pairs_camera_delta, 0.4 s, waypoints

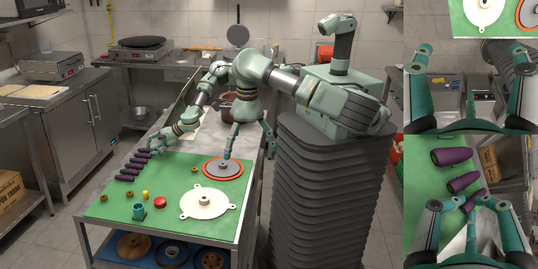R -231 68 1505, -77 55 33, -27 -75 60, 21, tips 0 -20 146, 13 8 145, -17 12 146. L 129 30 966, 3 89 46, -26 -44 86, 142, tips 0 82 147, 71 -41 147, -71 -41 147. Base. Camera 779, -3 -89 -46

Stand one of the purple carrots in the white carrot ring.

R: position x=+0 y=+0 z=-1 rotation rx=+0.0 ry=+0.0 rz=-0.1 grip=-18 thumb thumb_x=+0 thumb_y=+10 thumb_z=-5 index index_x=-8 index_y=-5 index_z=-4 middle middle_x=+12 middle_y=-10 middle_z=-7 | base forward=+0 left=+0 turn_left=+0.0
